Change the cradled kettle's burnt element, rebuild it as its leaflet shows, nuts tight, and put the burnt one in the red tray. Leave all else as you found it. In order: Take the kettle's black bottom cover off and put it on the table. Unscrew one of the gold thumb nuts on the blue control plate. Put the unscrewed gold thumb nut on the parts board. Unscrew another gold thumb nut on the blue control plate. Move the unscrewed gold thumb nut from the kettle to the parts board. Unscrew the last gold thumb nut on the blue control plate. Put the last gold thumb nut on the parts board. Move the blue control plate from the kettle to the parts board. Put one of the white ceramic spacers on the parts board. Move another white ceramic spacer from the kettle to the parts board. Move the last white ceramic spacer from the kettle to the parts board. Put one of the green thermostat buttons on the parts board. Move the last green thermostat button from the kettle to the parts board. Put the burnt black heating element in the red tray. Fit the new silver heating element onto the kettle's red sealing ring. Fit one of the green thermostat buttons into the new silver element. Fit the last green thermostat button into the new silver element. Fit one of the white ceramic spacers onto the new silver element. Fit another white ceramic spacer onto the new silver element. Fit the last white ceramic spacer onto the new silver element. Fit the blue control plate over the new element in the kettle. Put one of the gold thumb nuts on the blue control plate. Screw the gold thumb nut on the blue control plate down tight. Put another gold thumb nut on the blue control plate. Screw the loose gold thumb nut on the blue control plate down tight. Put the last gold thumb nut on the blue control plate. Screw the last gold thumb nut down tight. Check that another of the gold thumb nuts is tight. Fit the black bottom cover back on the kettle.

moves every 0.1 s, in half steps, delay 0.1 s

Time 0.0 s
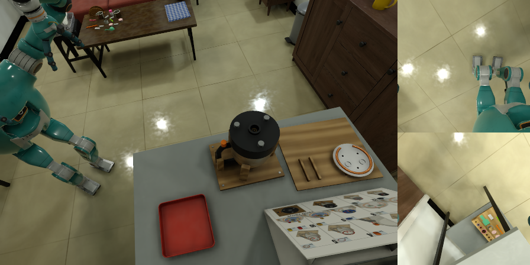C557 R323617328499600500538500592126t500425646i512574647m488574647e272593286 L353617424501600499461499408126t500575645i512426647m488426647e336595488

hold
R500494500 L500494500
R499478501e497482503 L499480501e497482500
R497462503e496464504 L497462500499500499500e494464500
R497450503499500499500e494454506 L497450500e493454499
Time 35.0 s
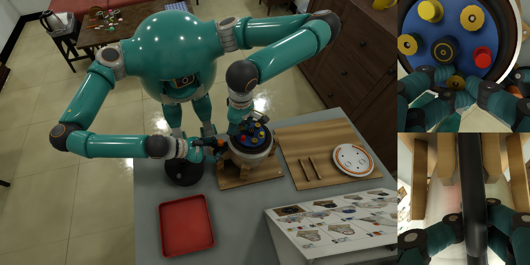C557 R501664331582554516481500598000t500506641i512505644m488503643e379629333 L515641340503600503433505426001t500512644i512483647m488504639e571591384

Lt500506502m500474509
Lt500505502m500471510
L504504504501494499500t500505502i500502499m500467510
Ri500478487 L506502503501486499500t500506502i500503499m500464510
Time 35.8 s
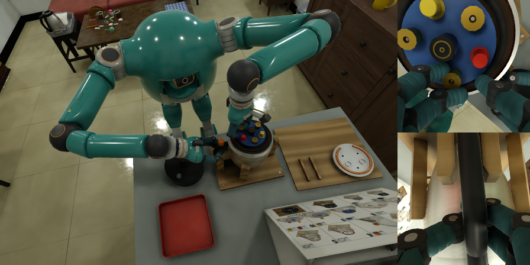C557 R501663332582554516481500598000t500506641i512505643m488503643e379629333 L515641339502600504440504420016t500520646i512478648m488497641e571591384

Lt500493499i500505498m500485508
Lt500493499i500505498m500491506
Lm500493506
Lt500499499i500503499m500494506
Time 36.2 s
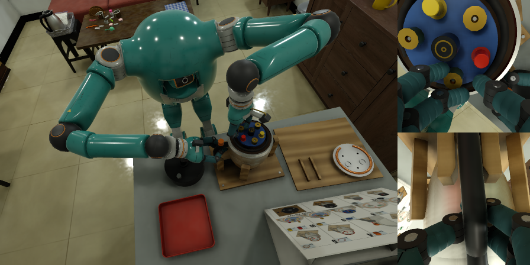C557 R501664332582554516481500598000t500505641i512505643m488503643e379629333 L515641339502600504440504420012t500518647i512478648m488499641e571591384

L507508504m500494506
Lm500495505
Lt500496499m500491505
Lt500486495i500510497m500497502
Rt500526478 Lt500473487i500520492m500506497
Lt500461476i500529486m500515490
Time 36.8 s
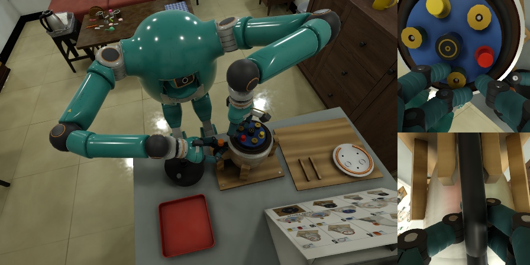C557 R501664331582554516481500598000t500505641i512505643m488503643e379629333 L515641340502600504440505420012t500520646i512480647m488502642e571591384

Lt500459474i500531485m500517489
Lm500511492
Lm500507495
Lt500462475
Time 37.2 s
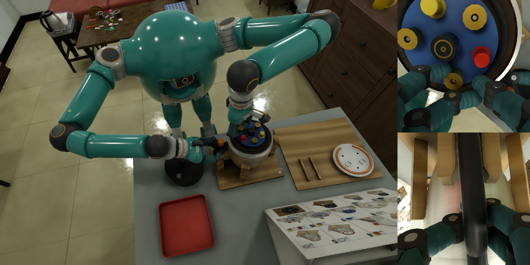C557 R501664331582554516481500598000t500506641i512505643m488503643e379629333 L515641339502600503439504421004t500517645i512480647m488511637e571591384

hold
hold
hold
hold
hold
hold
hold
hold
hold
hold
hold
hold
Rm500476486
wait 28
Lt500464478i500531486m500505497
Lt500476488i500522492m500493503
L508504503t500493498i500509498m500479508
L510500502t500501500i500504500m500474509
L510498502m500479507
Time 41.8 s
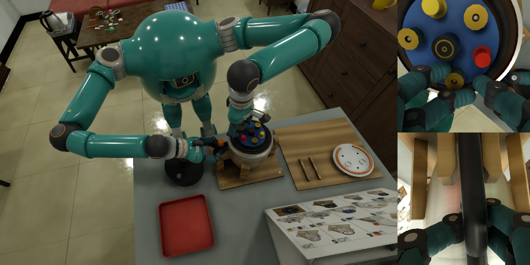C557 R501663331582554516481500598000t500505641i512505643m488503643e379629333 L515641340502600504439504421012t500519646i512480647m488500641e571591384

R492500497 L508502500i500505499m500480506
Lt500498499i500506498m500478507
Rt500526477m500477486 Li500507499m500475508
Lt500499500i500504499m500490507
Li500503499m500493506
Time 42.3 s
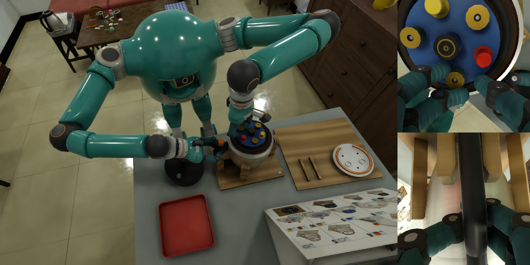C557 R501663331582554516481500598000t500505641i512505643m488503643e379629333 L515641339502600504440505420013t500519645i512479648m488498641e571591384

Lm500494506
Lm500495505
Lm500495505
Lt500491497i500508497m500496502
Lt500479490i500519493m500505497
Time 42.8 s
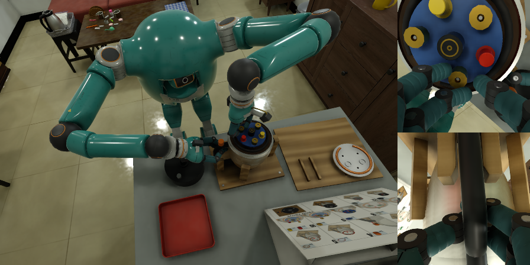C557 R501663332582554516481500598000t500505641i512505643m488503643e379629333 L515640340503600504440505420008t500517645i512481647m488502642e571591384

Lt500468481i500528487m500514491
L504506496t500470480i500530485m500517490
Lt500471481i500531485
Li500530485
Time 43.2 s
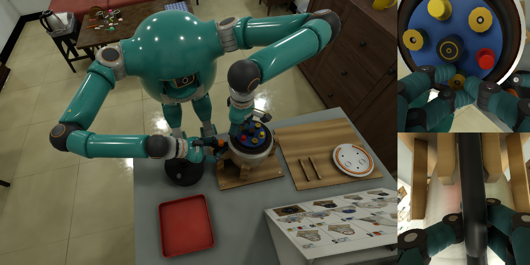C557 R501664331582554516481500598000t500506640i512505643m488503643e379629333 L516641339503600504440505420000t500506641i512491644m488507639e571591384

Lt500473482m500514492
Rt500526478 Lt500477485i500510495m500513493
Lt500511505i500489507m500489507
Li500492507
Li500494506
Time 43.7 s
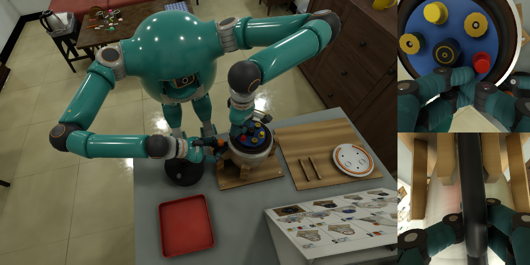C557 R501664332582554516481500598000t500506640i512505643m488503643e379629333 L516641339503600504440505420000t500506641i512501641m488507640e571591384

Li500496504
Lt500504502
Li500491503m500484506
Lt500503501i500485503m500479506
Lt500503500i500483503m500477506
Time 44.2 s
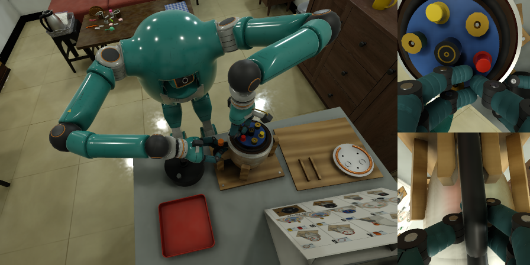C557 R501664332582554516481500598000t500506640i512505643m488503643e379629333 L516641339503600504440505420000t500515645i512499643m488505640e571591384

Li500482504m500475507
Li500481504m500473508
Li500480504m500470508
Li500480505m500468509
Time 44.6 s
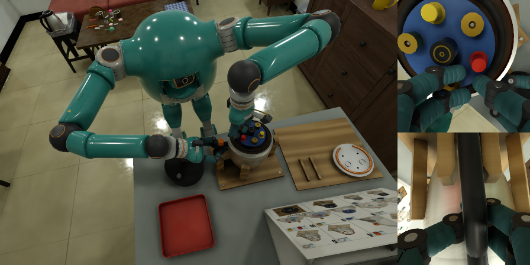C557 R501664332582554516481500598000t500506640i512505643m488504643e379629333 L515640338502600503440504420004t500518645i512493643m488500640e571591384

Li500479505m500465509
L508504514i500479506m500463509
L508504514i500478506m500461509
L510506516i500478506m500458509
L510508516i500477506m500456509
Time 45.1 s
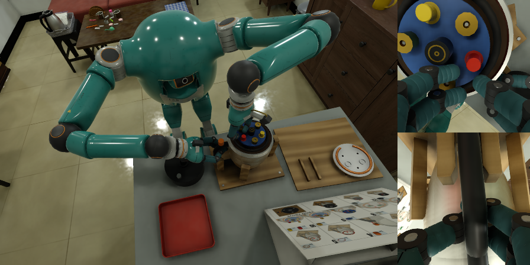C557 R501663332583554516481500598000t500506640i512505643m488504643e379628333 L515640337502600503440504420009t500518645i512488644m488495641e571591384

Lm500454508
Lt500496500i500495503m500485507
Li500500502m500493505
Lt500496500i500502501m500495504
Lt500496500i500500502m500495505
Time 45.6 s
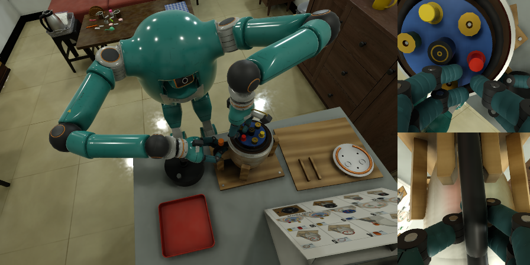C557 R501663332582554516481500598000t500506640i512505643m488503643e379628333 L515640338503600503440504420001t500514645i512492644m488500641e571591384

Lt500496500i500499503m500494506
L504508507t500496500i500499503m500493506
Lt500495500i500499503m500493506
Lt500494500i500499503
Lt500493499i500499502
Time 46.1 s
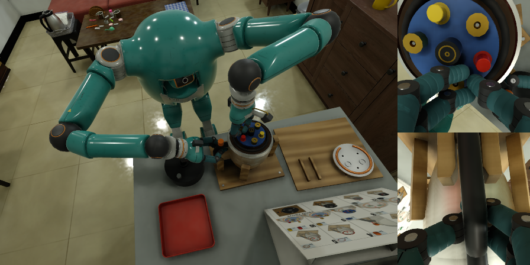C557 R501664332582554516481500598000t500506640i512505643m488503643e379629333 L516640339503600504440505420000t500511647i512498645m488505642e571591384

Lt500489495i500503499m500497502
Lt500476486i500513493m500506497
Lt500465476i500523486m500516490
Lt500463472i500525484m500520487
Li500521486m500520488
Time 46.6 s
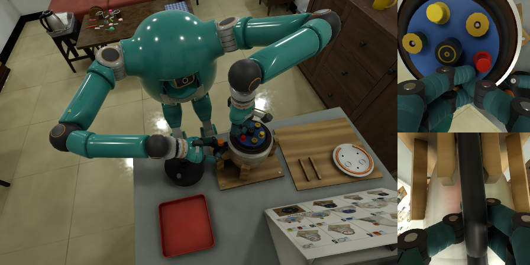C557 R501664332582554516481500598000t500506640i512505643m488503643e379629333 L516641339503600504440505420000t500506644i512504642m488506641e571591384

Lt500466474
L504504507501490499500
L503504509501470499500
L501502510501454499500e503490509
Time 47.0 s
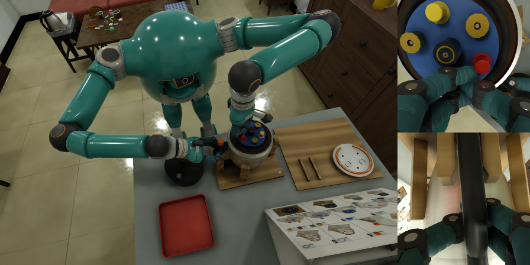C557 R501664332582554516481500598000t500506640i512505643m488503643e379629333 L516641339502600504449505414000t500505644i512505642m488508641e571591384

L501502510501450499500m500517488e501486510
L501502510501458499500
Lt500468476
L500502511503494500500i500516489
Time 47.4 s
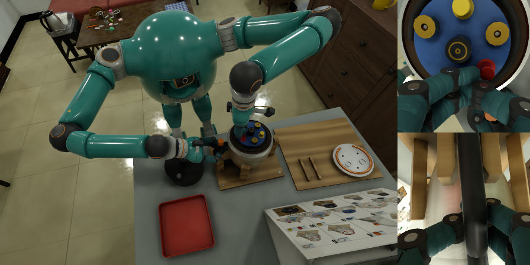C557 R501664332582554516481500598000t500506640i512505643m488503643e379629333 L516641338501600504474504403000t500504643i512507641m488509641e571589385

hold
hold
L501494510
L501486510
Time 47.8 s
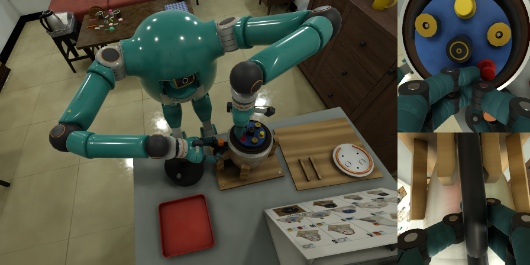C557 R501664332582554516481500598000t500506640i512505643m488503643e379629333 L516641338501600505475505403000t500504643i512507641m488509641e571589385

L500478511
L501476510t500476484i500509493m500510493
L504482507t500497499i500496502m500494503
L506488500500504500500t500517506i500485506m500483506
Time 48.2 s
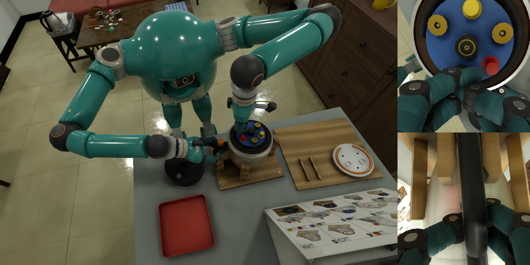C557 R501664332582554516481500598000t500506640i512505643m488503643e379629333 L516637340501600505475505403000t500495639i512508640m488510640e571588386

L503490497500526500500t500525506i500477506m500476506
L500488500500550500500t500521505m500477505
L496490504500562500500t500520507i500479506m500478507
L493494507500558500500m500480507
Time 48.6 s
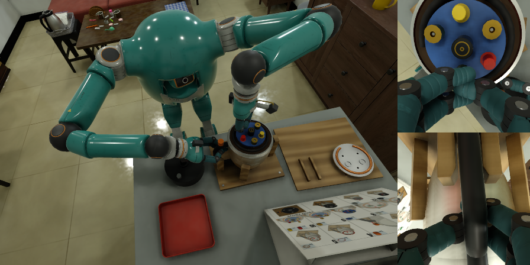C557 R501664332582554516481500598000t500506640i512505643m488503643e379629333 L517634340502600504446505416000t500498638i512502640m488503639e571588386

L493498504500536500500
L496500501t500519507m500481507
L499500501500502500500t500520507
hold
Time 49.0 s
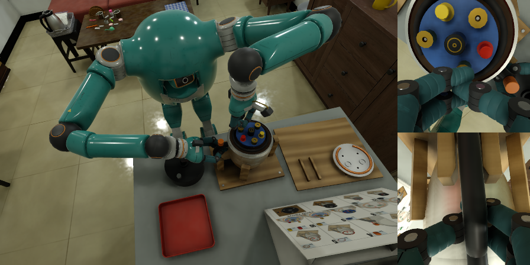C557 R501664332582554516481500598000t500506640i512505643m488503643e379629333 L516634341503600504433505426000t500497638i512501640m488502639e571589385

L499500499t500520508
L499500499
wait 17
Rm500477487
hold
hold
Ri500478486
Rm500477486
hold
Ri500478487
hold
hold
hold
hold
hold
hold
hold
hold
hold
hold
hold
hold
hold
hold
Lt500522508i500480507m500479508
Lt500530508i500472507m500471508
Lt500533508i500471507m500467508
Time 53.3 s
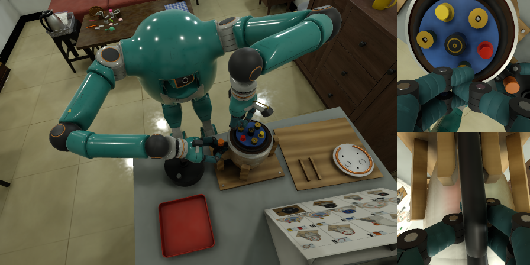C557 R501664332582554516481500598000t500506640i512505643m488503643e379629333 L516634341503600504433505425000t500498638i512501640m488502639e571589385

Li500472505m500471506
Lt500512501i500488501
hold
hold
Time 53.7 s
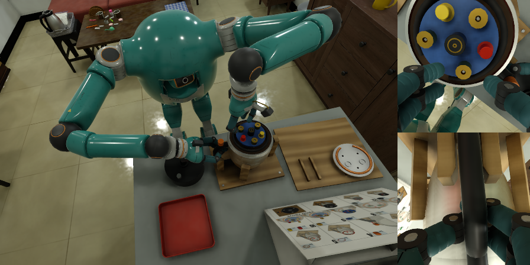C557 R501664332582554516481500598000t500506640i512505643m488503643e379629333 L516634341503600504433505425040t500529645i512472647m488472647e571589385

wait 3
R493502496
R496504496i500479487
R497504497
R499506496
hold
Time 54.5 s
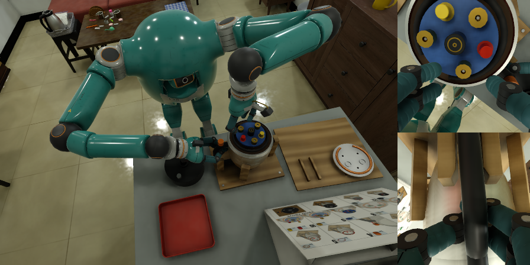C557 R501664331582554516481500598000t500506640i512504643m488503643e379629333 L516634341503600504433505426043t500531645i512471647m488470647e571589385

Rm500477486
Ri500479488
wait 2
R500502497
R503504497
R504504499
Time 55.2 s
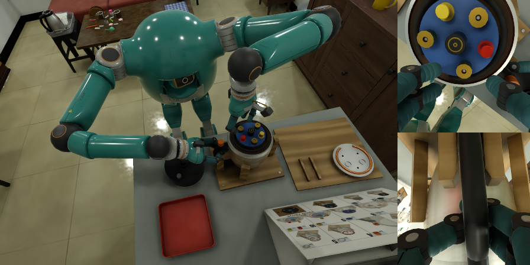C557 R501665331582554516481500598000t500507640i512504643m488503643e380629333 L516634341503600504433505426043t500531645i512471647m488470647e571589385

R504502499
R504502499m500478487
R503500500t500521484i500483491m500482490
Rt500516488i500487493m500486493
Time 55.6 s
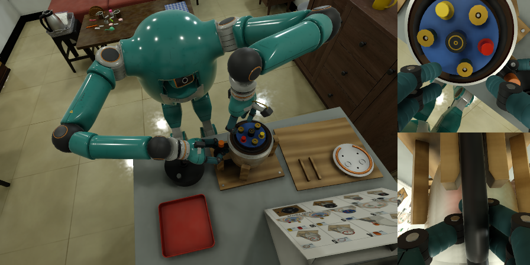C557 R502665331582554516481500598000t500507640i512504643m488502643e380630333 L516634341503600504433505425043t500531645i512471647m488470647e571589385

Ri500487494
Lt500496500i500505500m500504500
R497500500 Lt500488500i500512500m500512500
R494500500i500486493 Lt500488500i500512500m500512500
R493500499 Lt500496499i500504499m500504499
R492498497m500486493 Lt500483494i500514496m500513496
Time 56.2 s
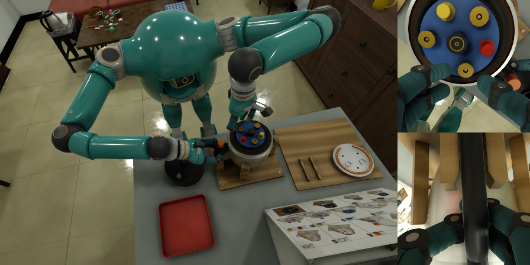C557 R502665331582554516481500598000t500507640i512504643m488502643e380630333 L516634341503600504434505425023t500521645i512481647m488480647e571589385

Rt500520485i500483491m500483491 Lt500495499i500505499m500505499
Rt500523481i500481489m500480489 Lt500483494i500514496m500514496
Rt500525478i500478487m500478487 Lt500506503i500496502m500497502
hold
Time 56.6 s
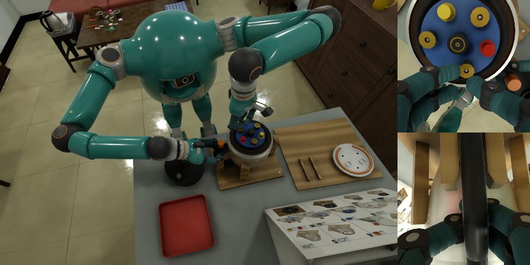C557 R501665331582554516481500598000t500507640i512504643m488502643e380630333 L516634341503600504434505425001t500508641i512491644m488490644e571589385

Rt500525478 Lt500513504i500490503m500490503
Li500493501
hold
Lm500498500
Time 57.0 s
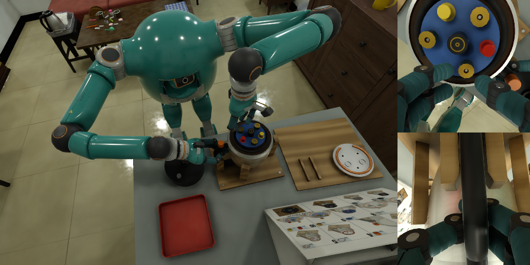C557 R501665331582554516481500598000t500507640i512503643m488501643e380630333 L516634341503600504433505425022t500520645i512481647m488481647e571589385

hold
hold
L496514496
L494530494
L496536496e499506496
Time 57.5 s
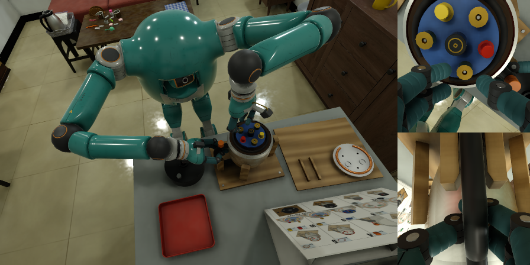C557 R501665331582554516481500598000t500507640i512503643m488501643e380630333 L516637340503600504434505425024t500521645i512480647m488480647e571590385

L497532500
L497518500499500499500
hold
hold
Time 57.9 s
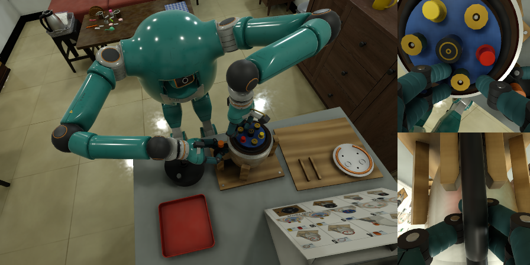C557 R501665331582554516481500598000t500507640i512503643m488501643e380630333 L515641340504600503434505425023t500520645i512480647m488480647e571591384

L501504499503492500500
L503504500503486500500t500497501i500505500m500505500
L503504500501488499500t500496501
Lt500496500i500505500m500505500
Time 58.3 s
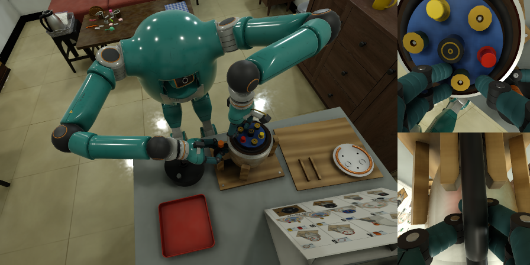C557 R501665331582554516481500598000t500507640i512503643m488501643e380630333 L516641340503600504438505422020t500519645i512482647m488482647e571591384

Lt500495500i500506500m500505500
Lt500495500i500506500m500505500
Lt500495500i500501500m500501500
Lt500498499i500503499m500503499
Lt500493497i500507497m500507497
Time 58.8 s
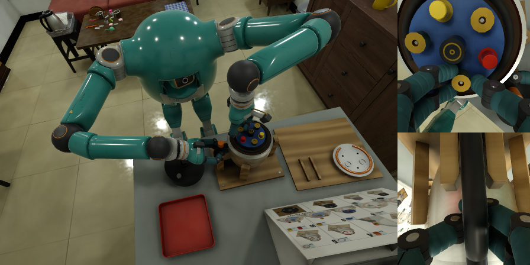C557 R501665331582554516481500598000t500507640i512503643m488501643e380630333 L516641340503600504439505421011t500514646i512486647m488486647e571591385

Lt500488494i500512495m500512495
Lt500486494i500513495m500512495
Lt500486494
Li500511496
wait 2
Lt500477488i500518491m500519491
L499504501500496500500t500467478i500527485m500528485
L496504501500478500500t500465476i500528484m500529484
